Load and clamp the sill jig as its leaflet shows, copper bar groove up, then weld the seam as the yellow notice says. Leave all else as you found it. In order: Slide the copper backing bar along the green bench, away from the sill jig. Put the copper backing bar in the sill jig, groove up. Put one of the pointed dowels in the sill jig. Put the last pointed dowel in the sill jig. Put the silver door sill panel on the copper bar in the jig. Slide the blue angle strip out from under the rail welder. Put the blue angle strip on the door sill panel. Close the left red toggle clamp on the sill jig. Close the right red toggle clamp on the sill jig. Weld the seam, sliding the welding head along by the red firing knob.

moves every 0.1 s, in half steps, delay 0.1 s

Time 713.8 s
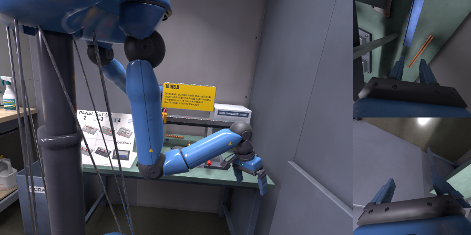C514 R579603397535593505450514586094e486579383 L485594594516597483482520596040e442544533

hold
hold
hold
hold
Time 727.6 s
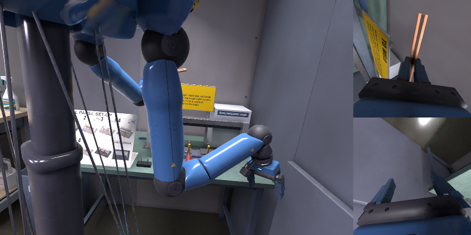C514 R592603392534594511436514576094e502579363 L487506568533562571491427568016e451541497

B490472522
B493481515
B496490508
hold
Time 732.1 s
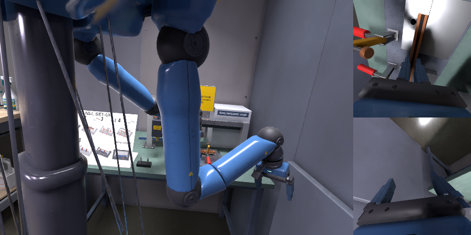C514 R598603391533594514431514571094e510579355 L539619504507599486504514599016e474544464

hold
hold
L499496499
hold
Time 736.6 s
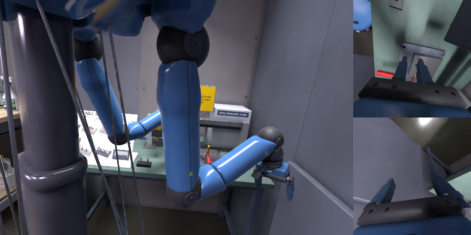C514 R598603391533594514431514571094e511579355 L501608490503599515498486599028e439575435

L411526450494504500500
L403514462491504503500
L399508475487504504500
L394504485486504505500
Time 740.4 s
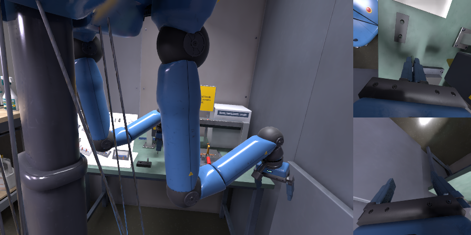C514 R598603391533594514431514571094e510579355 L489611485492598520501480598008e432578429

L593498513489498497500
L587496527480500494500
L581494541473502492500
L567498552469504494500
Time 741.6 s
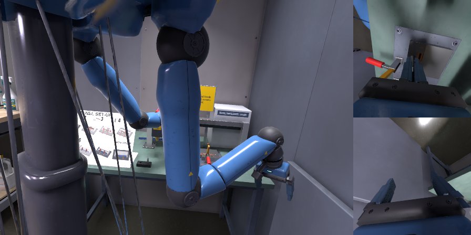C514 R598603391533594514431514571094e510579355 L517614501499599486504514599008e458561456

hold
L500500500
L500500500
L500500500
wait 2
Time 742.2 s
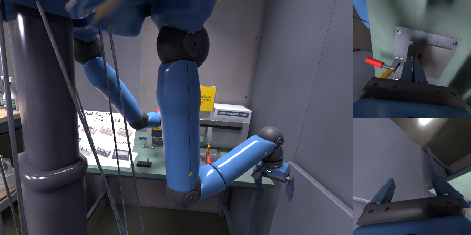C514 R598603391533594514431514571094e510579355 L517614501499599486504514599008e458561456

L501504501500502500500
L501510501
L501510501500502500500
L501508501
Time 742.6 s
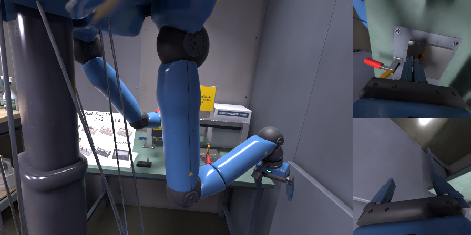C514 R598603391533594514431514571094e510579355 L517616502499599486506514599008e459560456

L501508504
L500508506
L500508503510500499500
L500508497518500499500
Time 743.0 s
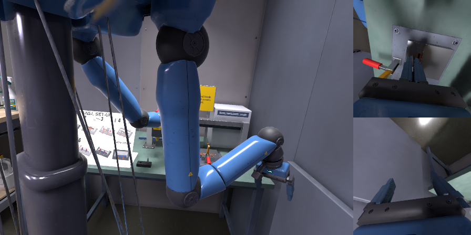C514 R598603391533594514431514571094e510579355 L517617502499599488506512599008e459561455

L500504497520500498500
L500504497516500499500
L499504499508500500500
hold
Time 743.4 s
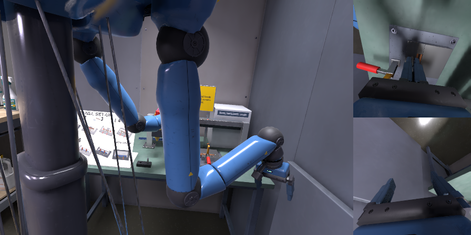C514 R598603391533594514431514571094e510579355 L517618501499600500506500600008e456564451

hold
hold
L500506500
L500512500
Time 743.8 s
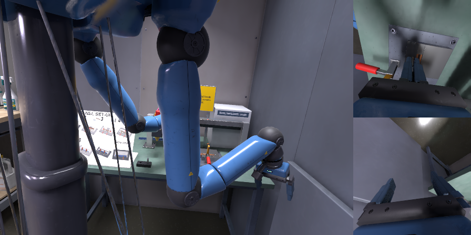C514 R598603391533594514431514571094e511579355 L517618501500600499506501600008e456564451

L499516501
L499516501
L499512501
L499508501
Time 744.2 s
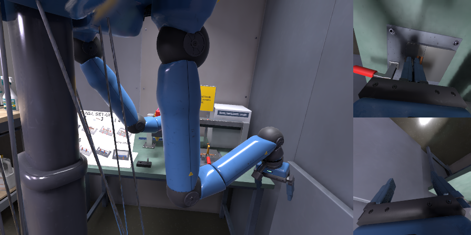C514 R598603391533594514431514571094e510579355 L517622501500600499506501600008e456564451

L499506501
hold
hold
L499506501500500500518
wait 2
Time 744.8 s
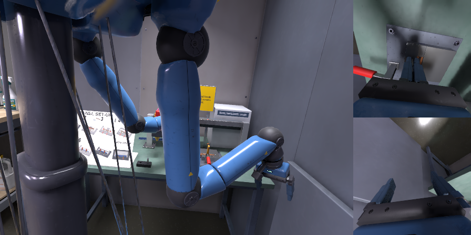C514 R598603391533594514431514571094e510579355 L517622501500600499506501600008e456564451

hold
hold
hold
L501494499
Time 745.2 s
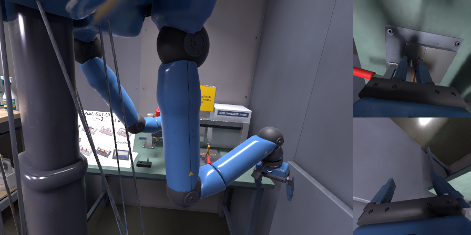C514 R598603391533594514431514571094e510579355 L517623502500600499506501600026e456565451

L501476499
L499456496500498500500
L488452484503492500500
L474458470506484500500
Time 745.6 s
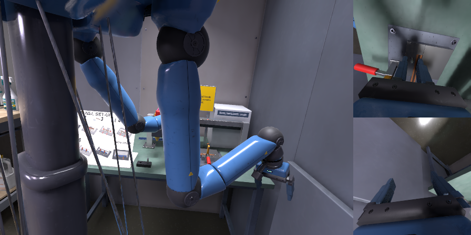C514 R598603391533594514431514571094e511579355 L517616501500600500504500600026e455566449

L460472452508474500500
L452484441510468499500
L448494439510466499500
L446502441507466499500
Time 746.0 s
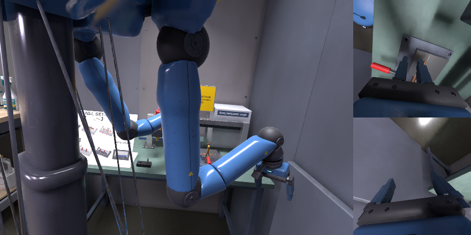C514 R598603391533594514431514571094e511579355 L509611492500600506487494599026e447571441

L447508445503464497500
L447512451502464496500
L447514459497464494500
L448514466496466493500
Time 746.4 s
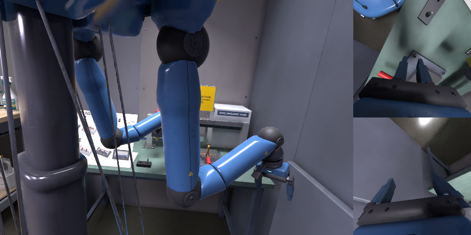C514 R598603391533594514431514571094e511579355 L497612479501599510461491591026e434577430

L448510466496466496500
L448506463496464496500
L450504462497464497500
L450504462496466498500
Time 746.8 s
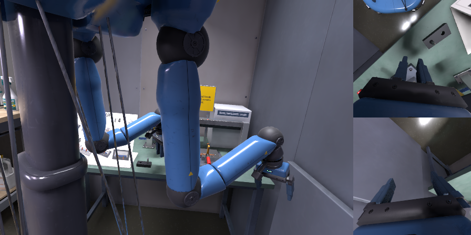C514 R598603391533594514431514571094e511579355 L486614472503600508437496577026e422579422

L460502469496472498500
L471500478499480499500
L483500488500490500500
hold
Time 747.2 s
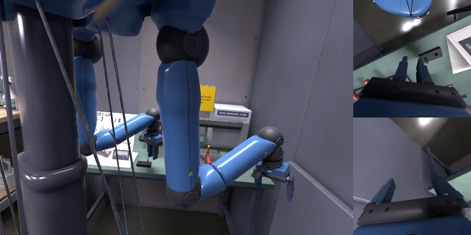C514 R598603391533594514431514571094e510579355 L476614464503600506421498561026e413579415

hold
hold
B502502496
B508508486
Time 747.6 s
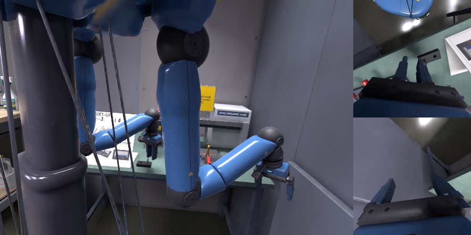C514 R598603391533594514431514571094e510579355 L476615464503600506421498561026e413579415

B517515472
B526522460
B532527451
B534529446
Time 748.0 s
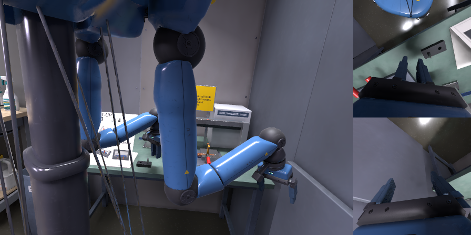C514 R599603387534593511438513577094e508579361 L485614472503600507427498569026e418579433

B534528446
B531526450
B526522458
B518516470
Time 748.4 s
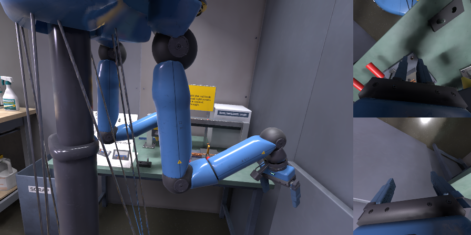C514 R600603383535594505451514586094e506579370 L501615485504600505439498579026e429579455

B509508484
hold
hold
hold
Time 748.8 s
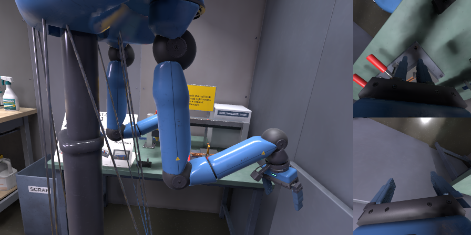C514 R601603381535594503455514588094e506579372 L506615487504600505443498582026e431579459

hold
hold
hold
hold
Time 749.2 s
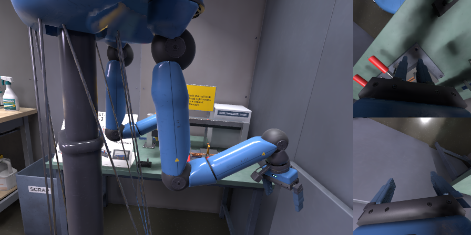C514 R600603380535594503455514588094e506579372 L506615487504600505443498582026e431579458

hold
L497498496
L489500494500492500500
L480502491498484499500
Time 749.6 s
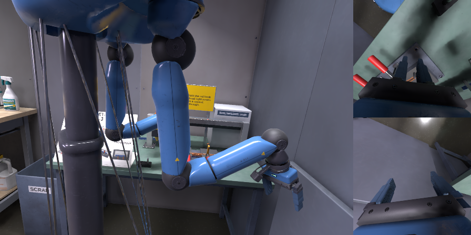C514 R600603380535594503455514588094e506579372 L506614486505600505443498582026e431579458

L468502487498476499500
L459500484497470501500
L454498484497468501500
L451498485496466500500
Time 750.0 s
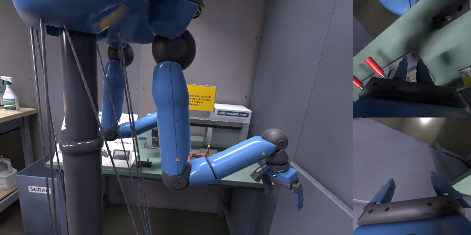C514 R600603380535594503455514588094e506579372 L499615484504600505429499571026e424578456

L450500486496466500500
L452500487497466501500
L454500488497468501500
L455500491497468501500
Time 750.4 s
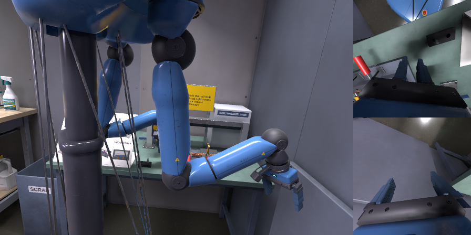C514 R600603380535594503455514588094e506579372 L488615481503600503413501550026e414576452

L452498492496466503500
L452494492498466504500
L453494490499468502500
L456496489497470501500
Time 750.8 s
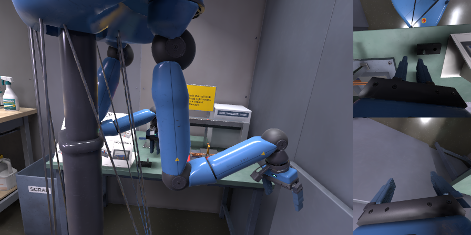C514 R600603380535594503455514588094e506579372 L476614478501600501403501522026e403572445

L465508492499476502500
L477520496499484502500
L489516499499492502500
hold
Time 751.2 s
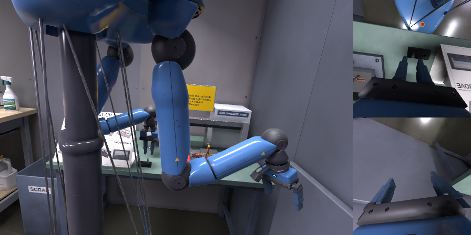C514 R600603380535594503455514588094e506579372 L469616477500600500400500506026e399569441

hold
hold
L498518499
L497536501
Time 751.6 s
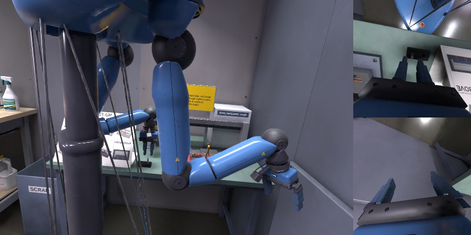C514 R600603380535594503455514588094e506579372 L470616477500600500400500506026e399569442

L499540502
L500536500
L500526500
L500516500
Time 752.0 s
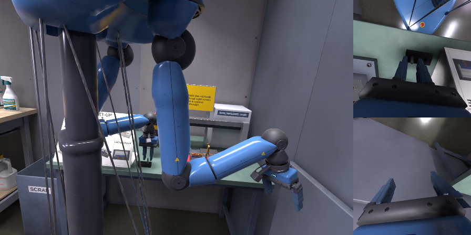C514 R600603380535594503455514588094e506579372 L469625477499600500400499506026e398569441

L498508499
hold
L500500500
hold
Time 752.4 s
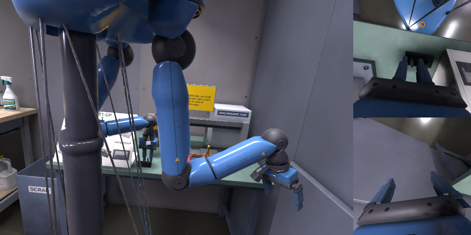C514 R600603380535594503455514588094e506579372 L469627477500600500400500506026e398569441

L500500500500498500474
hold
hold
hold
hold
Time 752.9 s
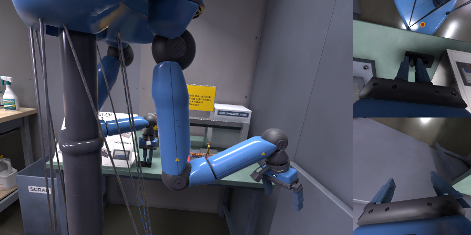C514 R600603380535594503455514588094e506579372 L469627477500600500400500505013e398569441

hold
L500496500
L500478500
L504460500
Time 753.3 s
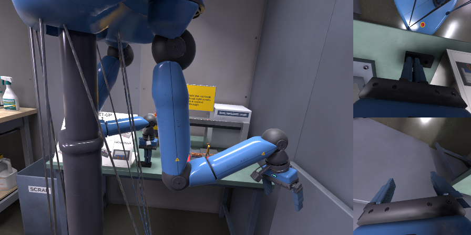C514 R600603380535594503455514588094e506579372 L469626477500600500400500505008e398569441

L523450504502500496500
L547448510506500494500
L572446519509500491500
L587448528510500490500
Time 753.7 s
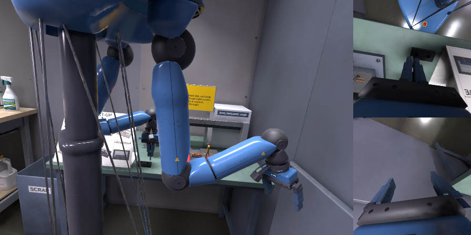C514 R600603380535594503455514588094e506579372 L477615478503600503400503505008e404573447

L594454536509500487500
L595462543509500489500
L592470553508500490500
L589476558508500490500
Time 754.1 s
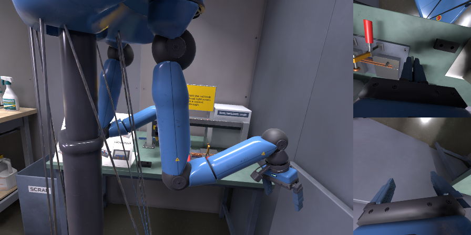C514 R600603380535594503455514588094e506579372 L498606487511599510401511506008e424578456

L588484560506500494500
L587490562502500497500
L588498556
L589504545497500501500
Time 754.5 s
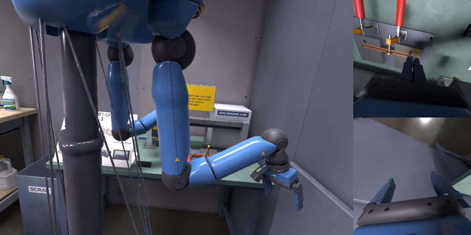C514 R600603380535594503455514588094e506579372 L515603499515598513401514506008e440579462

L594508529493500508500
L599512516489500512500
L600514496485500515500
L598514479484500516500
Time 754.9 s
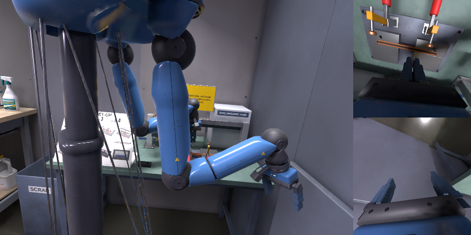C514 R600603380535594503455514588094e506579372 L536605506509599508401509505008e462575472

L594520470483502518500
L590524465483502518500
L570530468487500516500
L546534475490500510500
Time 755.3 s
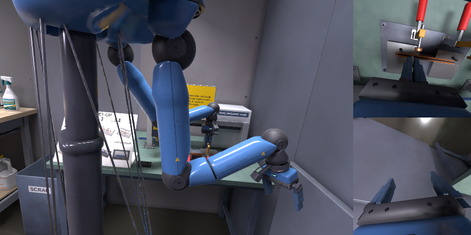C514 R600603380535594503455514588094e506579372 L560610500493600494400493506008e490559478

L522524485
hold
hold
hold
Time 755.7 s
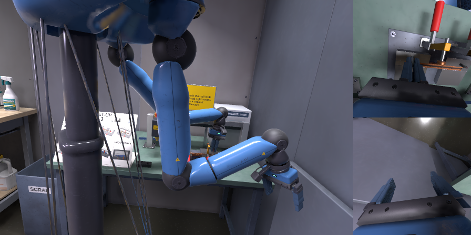C514 R600603380535594503455514588094e506579372 L564614498490599491401490506008e494557479

L503502506
L507504513499498502500
L504506509
L501510503
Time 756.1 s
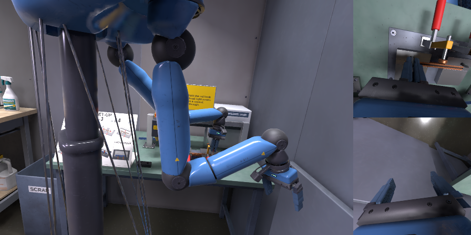C514 R600603380535594503455514588094e506579372 L565614499490599490401490505008e495555480

L501508503
L501504503
L503504504
L504504505503500499500
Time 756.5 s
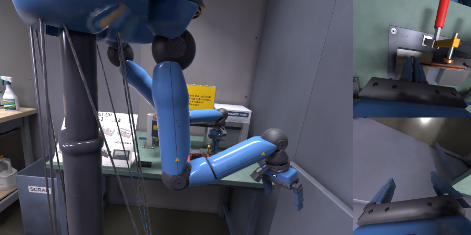C514 R600603380535594503455514588094e506579372 L565616500489599490401490505008e495555480

L503502504508500493500
L502502501515500485500
L500506500514500483500
L500508500511500488500
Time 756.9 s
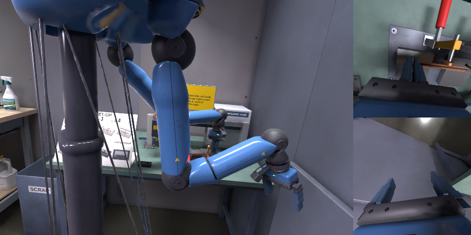C514 R600603380535594503455514588094e506579372 L565617500494600495400494505008e493558478

L502506501507500492500
hold
hold
hold
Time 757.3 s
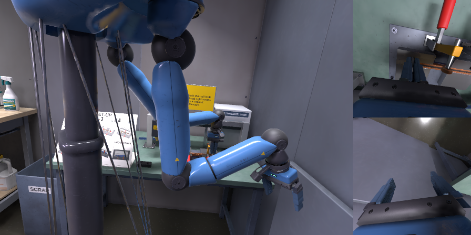C514 R600603380535594503455514588094e506579372 L565618499499600500400499505008e489561476

L503506504
L501514503
L503516504
L503516504
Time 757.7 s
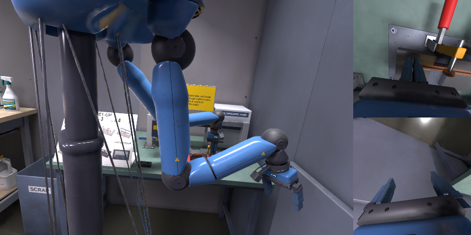C514 R600603380535594503455514588094e506579372 L565620499500600499400500505008e488561476

L503514504
L503510504
L503506504
hold
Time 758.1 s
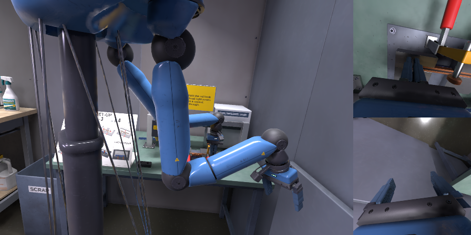C514 R600603380535594503455514588094e506579372 L565622499500600499400500505008e488561476

hold
L503502504500500500540
L503502504500500500540
L503502504503500499540
L503502504503500499540
